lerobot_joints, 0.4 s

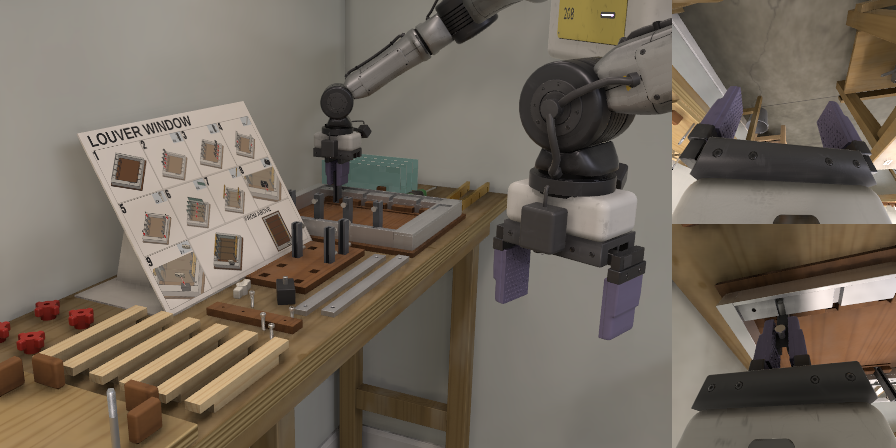R joints 18 77 -51 73 86 -56 -65, 353 -662 68, 0 0 -100, -83 55 0, 14. L joints 36 92 -70 136 65 -66 85, 267 403 198, 0 0 -100, -58 82 0, 94. Torso joints 585. Base. Camera 527 1003 453, -10 -95 -28, -99 10 0
{"right_j1.pos": 18.2, "right_j2.pos": 77.0, "right_j3.pos": -51.2, "right_j4.pos": 73.2, "right_j5.pos": 86.5, "right_j6.pos": -55.5, "right_j7.pos": -64.5, "right_grip.pos": 14, "left_j1.pos": 35.8, "left_j2.pos": 91.9, "left_j3.pos": -69.8, "left_j4.pos": 136.4, "left_j5.pos": 65.0, "left_j6.pos": -66.1, "left_j7.pos": 85.4, "left_grip.pos": 100, "t1.pos": 584.7, "forward.pos": 0.0, "left.pos": 0.0, "turn_left.pos": 0.0}

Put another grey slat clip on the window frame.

{"right_j1.pos": 18.2, "right_j2.pos": 77.0, "right_j3.pos": -51.2, "right_j4.pos": 73.2, "right_j5.pos": 86.5, "right_j6.pos": -55.5, "right_j7.pos": -64.5, "right_grip.pos": 36, "left_j1.pos": 35.8, "left_j2.pos": 91.9, "left_j3.pos": -69.8, "left_j4.pos": 136.4, "left_j5.pos": 65.1, "left_j6.pos": -66.1, "left_j7.pos": 85.4, "left_grip.pos": 100, "t1.pos": 584.7, "forward.pos": 0.1, "left.pos": 0.1, "turn_left.pos": 0.0}
